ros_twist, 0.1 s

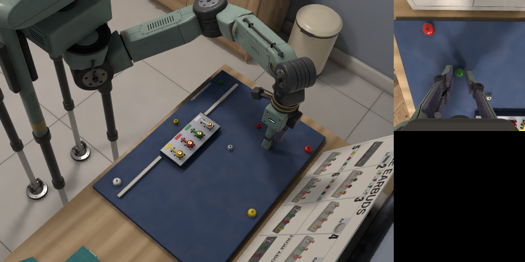R 737 140 45, 0 0 -100, -2 -100 0, 27. Base. Camera 932 -541 1006, -30 49 -82, 78 62 8

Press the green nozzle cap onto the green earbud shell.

twist: {linear: {x: 0.005, y: -0.004, z: -0.017}, angular: {x: 0.00, y: 0.00, z: 0.00}}
gripper: {position: 0.027}
cmd_vel: {linear: {x: 0.000, y: 0.000}, angular: {z: 0.00}}
